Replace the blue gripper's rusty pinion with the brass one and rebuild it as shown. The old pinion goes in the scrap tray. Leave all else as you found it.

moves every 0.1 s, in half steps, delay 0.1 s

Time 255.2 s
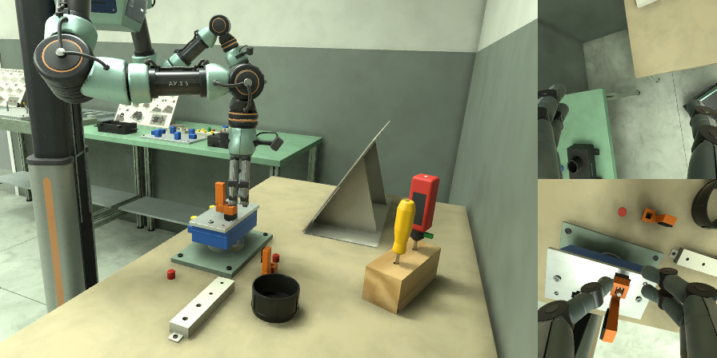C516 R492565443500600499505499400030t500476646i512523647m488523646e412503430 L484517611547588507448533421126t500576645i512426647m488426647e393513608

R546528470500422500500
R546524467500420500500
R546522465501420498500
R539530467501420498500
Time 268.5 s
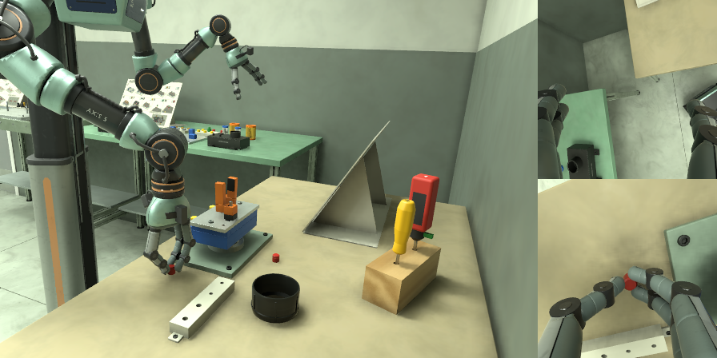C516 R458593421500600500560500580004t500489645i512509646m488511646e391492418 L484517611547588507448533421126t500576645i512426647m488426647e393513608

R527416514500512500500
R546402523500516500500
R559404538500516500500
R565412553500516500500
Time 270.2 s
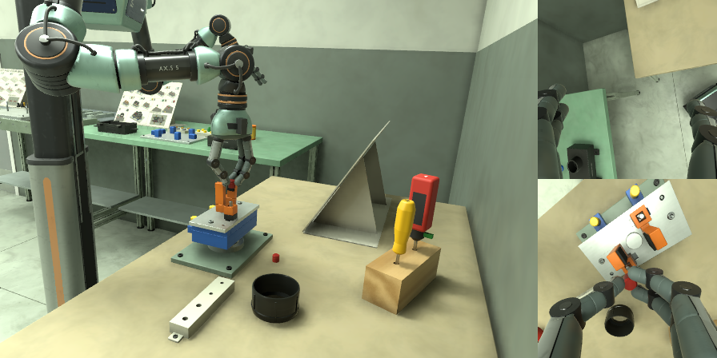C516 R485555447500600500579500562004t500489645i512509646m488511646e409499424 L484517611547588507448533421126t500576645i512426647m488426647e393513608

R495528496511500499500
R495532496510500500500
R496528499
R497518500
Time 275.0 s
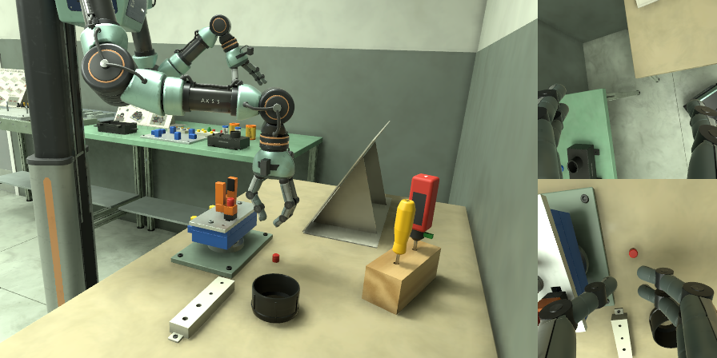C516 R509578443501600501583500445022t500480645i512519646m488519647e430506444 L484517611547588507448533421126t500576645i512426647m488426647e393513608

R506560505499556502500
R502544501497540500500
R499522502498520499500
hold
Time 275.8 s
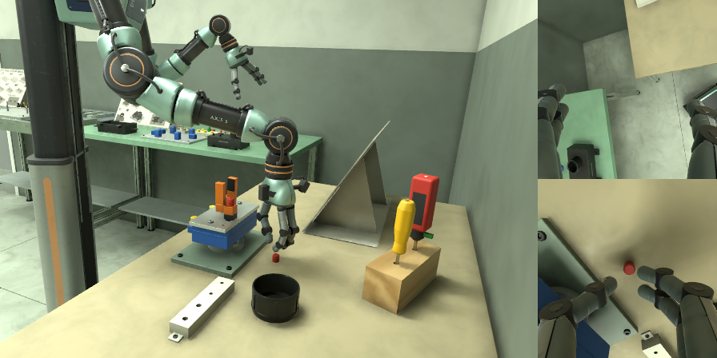C516 R510590444500600500562500422022t500480645i512519646m488519647e434506449 L483517611547588507448533421126t500576645i512426647m488426647e393513608

R503526505
R499524504
R498520503
R497512500
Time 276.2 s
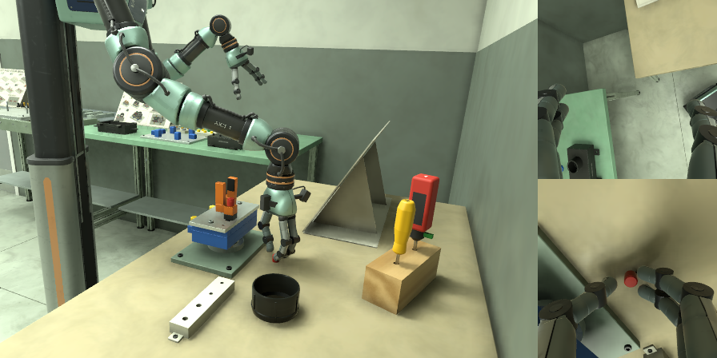C516 R511595445499600500562501422022t500480645i512519646m488519647e438505452 L484517611547588507448533421126t500576645i512426647m488426647e393513608

hold
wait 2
Rt500505500i500495500m500495500
hold
Rt500505500m500495500
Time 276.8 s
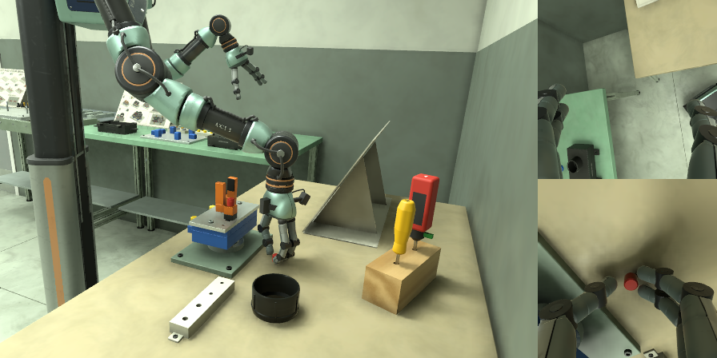C516 R511596445500600500562500422021t500481645i512518646m488519647e439505452 L484517611547588507448533421126t500576645i512426647m488426647e393513608

Rt500505500i500495500m500495500
Rt500505500i500495500m500495500
Rt500505500m500495500
Rt500501500i500499500m500499500
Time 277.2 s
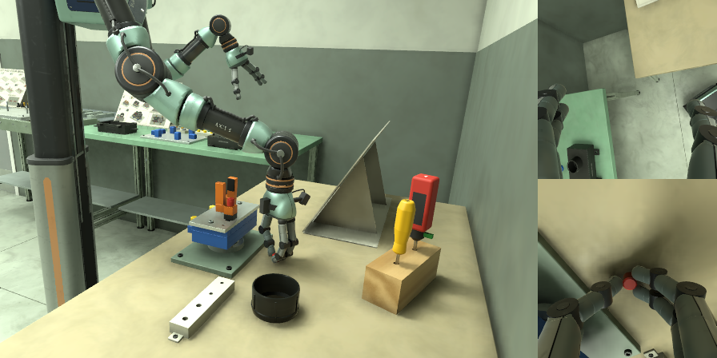C516 R511596445500600500562500422009t500487646i512513647m488513647e439505452 L484517611547588507448533421126t500576645i512426647m488426647e393513608

Rt500504498i500497498m500497498
Rt500508496i500494497m500494497
Rt500511494i500492496m500491496
Rt500510495
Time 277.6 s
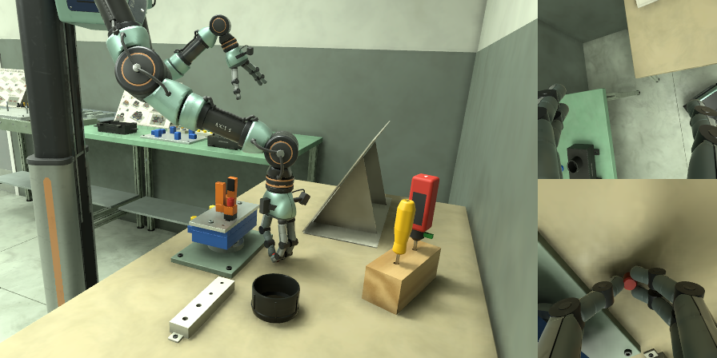C516 R511597445500600500562500422006t500488645i512511646m488511646e439505452 L484517611547588507448533421126t500576645i512426647m488426647e393513608

hold
Ri500493498
hold
Rt500509497
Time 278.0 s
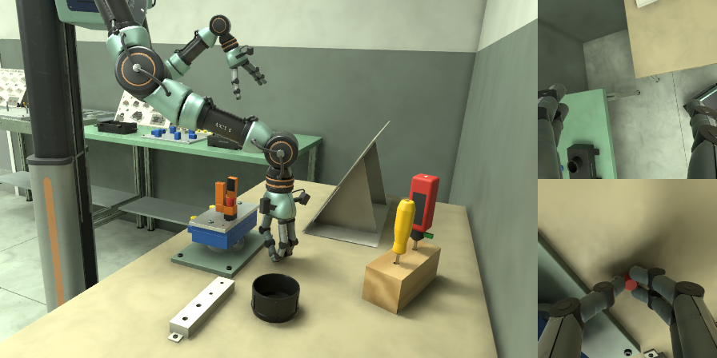C516 R511596445500600500562500422005t500489644i512511646m488511646e439505452 L484517611547588507448533421126t500576645i512426647m488426647e393513608

R497492500
R497482500500502500500
R497466500500512500500
R497448500498528499500
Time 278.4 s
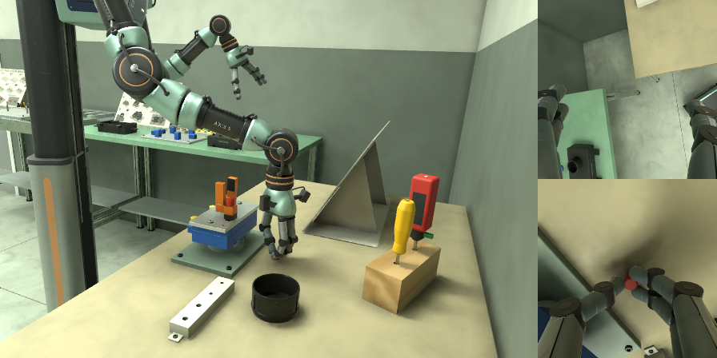C516 R511594445499600500561500421005t500489645i512510646m488511646e438505452 L484517611547588507448533421126t500576645i512426647m488426647e393513608

R492428504498546499500
R483410509500562500500
R473402515502572501500
R464398520502576501500
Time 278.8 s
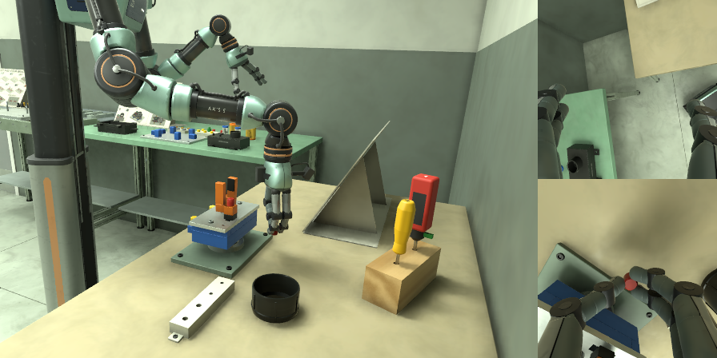C516 R509578446500600499528499404005t500489645i512510646m488511646e431506447 L484517611547588507448533421126t500576645i512426647m488426647e393513608

R451404527500576500500
R440414534500576500500
R432430538502574501500
R423444544502574501500
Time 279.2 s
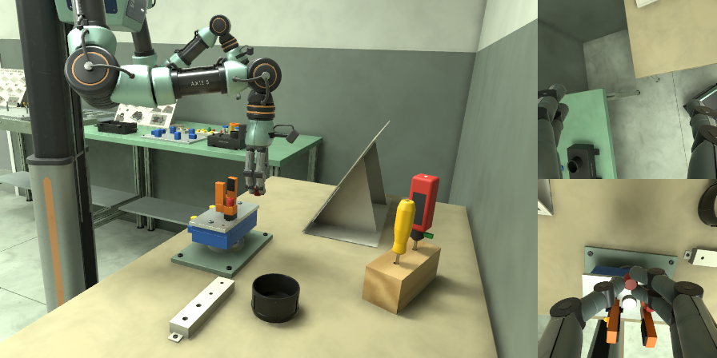C516 R498559452501600499473500404005t500489645i512510646m488511646e420507440 L484517611547588507448533421126t500576645i512426647m488426647e393513608

R419462545502572501500
R425484543502562501500
R440504534502550501500
R463518522502536501500
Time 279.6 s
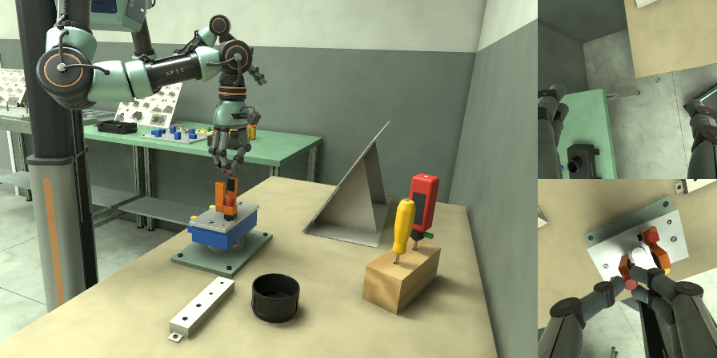C516 R482552462501600500430500428005t500489645i512510646m488511646e408508439 L484517611547588507448533421126t500576645i512426647m488426647e393513608

R483518512500520503500
R493510505
R498500499500502500500
R498498499
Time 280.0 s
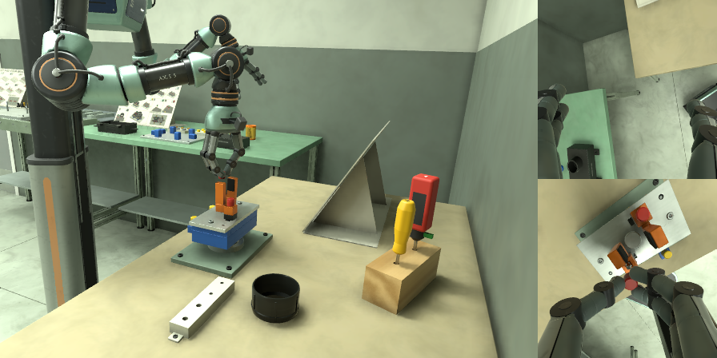C516 R479556464500600500422500438005t500489645i512510646m488511646e403509442 L484517611547588507448533421126t500576645i512426647m488426647e393513608

hold
R497506500497500500500
R500522500494500501500
R502530504494500501500
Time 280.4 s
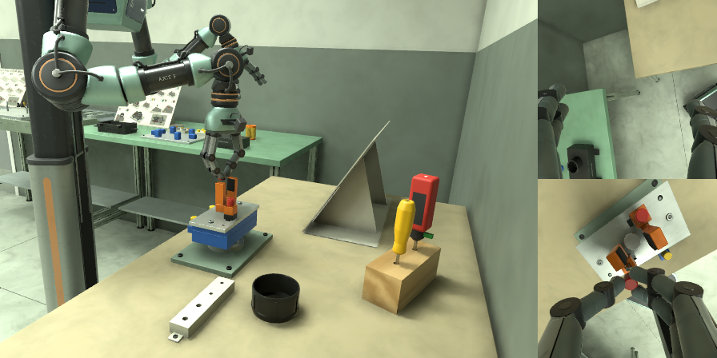C516 R479557464500600499421499438005t500489645i512510646m488511646e403510443 L484517611547588507448533421126t500576645i512426647m488426647e393513608

R500528503
R499522502
R498516499
R498514499
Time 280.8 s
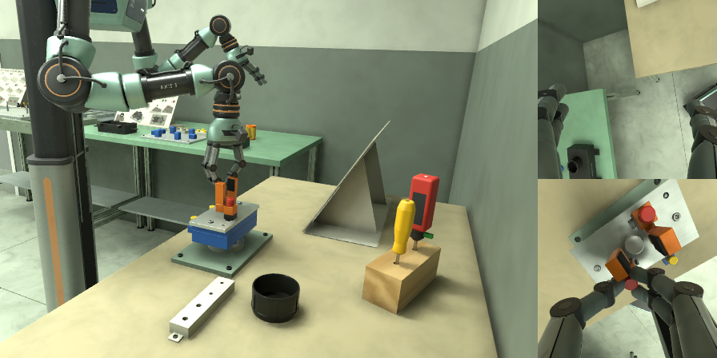C516 R479563464499600497421497438005t500489645i512510646m488511646e402511448 L484517611547588507448533421126t500576645i512426647m488426647e393513608

R498516499
R497514500
hold
hold
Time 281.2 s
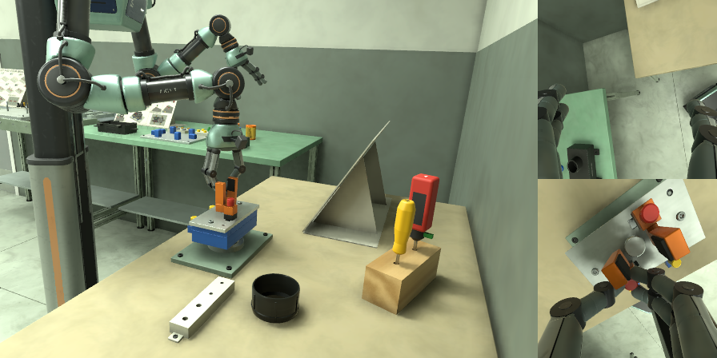C516 R479566464499600497421497438005t500489645i512510646m488511646e402512449 L484517611547588507448533421126t500576645i512426647m488426647e393513608

hold
Rt500511495i500492497m500489496
R498502499t500518491i500487494m500484493
R498506499t500519490i500486494
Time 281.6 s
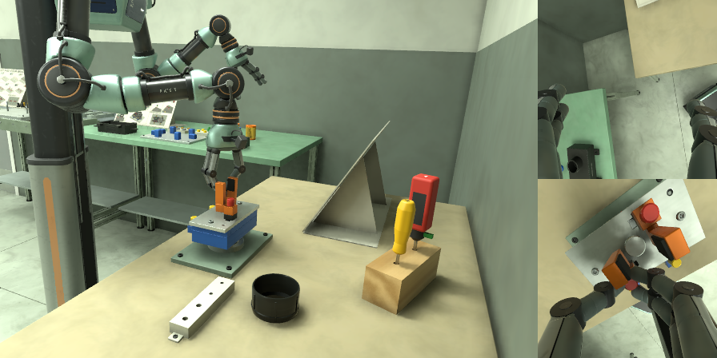C516 R479566464499600497421498438004t500489645i512510646m488511646e402512449 L484517611547588507448533421126t500576645i512426647m488426647e393513608

R498510499i500485494m500483493
R498516499i500486494
R498518499
R497516498
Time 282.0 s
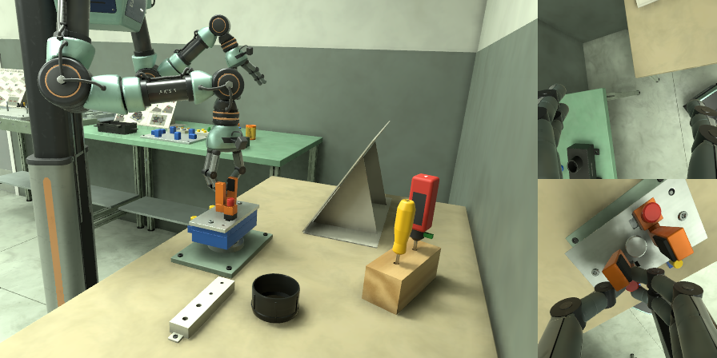C516 R479567464500600497421498438002t500491644i512510646m488511646e402512449 L483517611547588507448533421126t500576645i512426647m488426647e393513608

hold
R497506498499500502500
R497496498
R497488498
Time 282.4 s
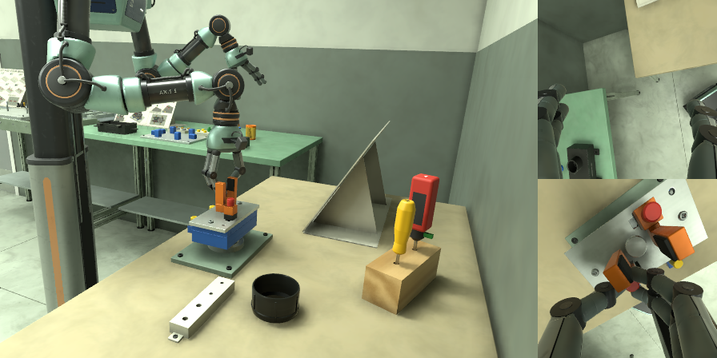C516 R479566464499600496421497438002t500491644i512509645m488511646e402512450 L483517611547588507448533421126t500576645i512426647m488426647e393513608

R497484498
hold
R497490500
hold
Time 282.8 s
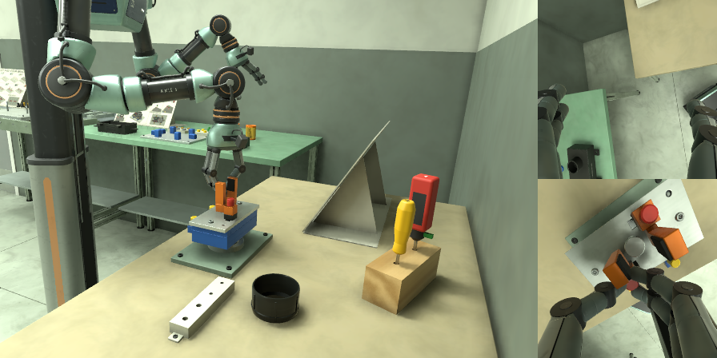C516 R479565464499600496421497438003t500491644i512510646m488511647e402512449 L484517611547588507448533421126t500576645i512426647m488426647e393513608

hold
Rt500514493i500489495m500488494
Rt500505498i500496498m500496498
Rt500499500i500501500m500501500
Rt500498500i500502500m500502500
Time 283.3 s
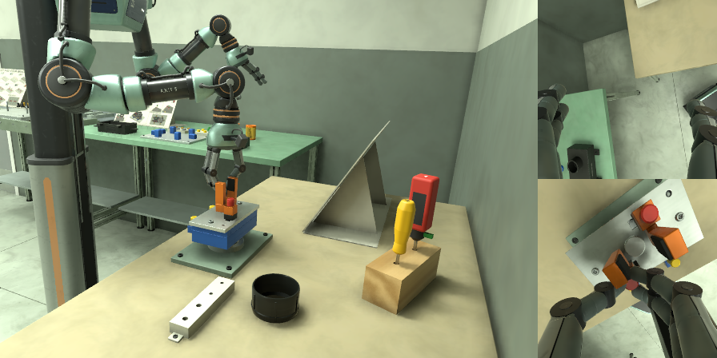C516 R479565464499600496421497438004t500490645i512510646m488512647e402512449 L484517611547588507448533421126t500576645i512426647m488426647e393513608

Rt500497500i500503500m500503500
Rt500496500i500504500m500503500
Rt500488500i500512500m500511499
Rt500480500i500520500m500518499
